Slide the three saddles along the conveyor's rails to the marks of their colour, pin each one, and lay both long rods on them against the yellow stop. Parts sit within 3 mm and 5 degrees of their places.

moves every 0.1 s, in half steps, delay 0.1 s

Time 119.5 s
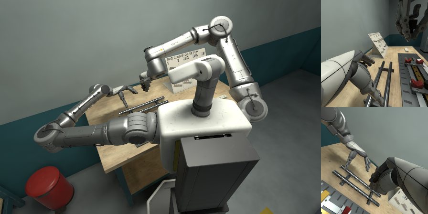C542 R477641447501599512447490584000t517543634i525558635m506556634r489546562e567559444 L448669459558582498460526412104t509510633i525388635m506387635r489387631e381640355

R527516496499532491500t499507497r500501499e467494485
R527516496499530491500t498506498e469496486
R528516497499530491500t498507498
R528518497497532491500t498505499i499496499m500499500
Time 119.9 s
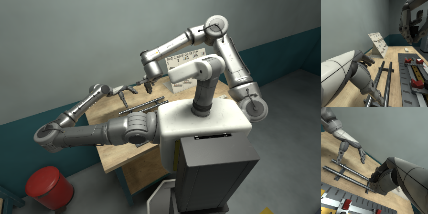C542 R482645447510599510467494594000t517543633i525557635m506555634r489547561e561557441 L448669459558582498460526412104t509510633i525388635m506387635r489387631e381640355

R528518498497532491500t498507498
R528518498499532489500t498507498
R528516498499532491500t498506498m500498499
R528516498499530491500t498507498i499495498
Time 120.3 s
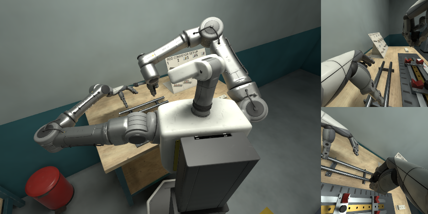C542 R489649446519598504492497600000t517543634i526558635m506556635r489547561e555559439 L448669459558582498460526412104t509510633i525388635m506387635r489387631e381640355

R528518498497530491500t497504498m500499499
R528518498497532491500t497504499i499496499m500499500
R530518499499532491500t497504499r500499500
R528518498499530491500t497504499i499497499r500499501
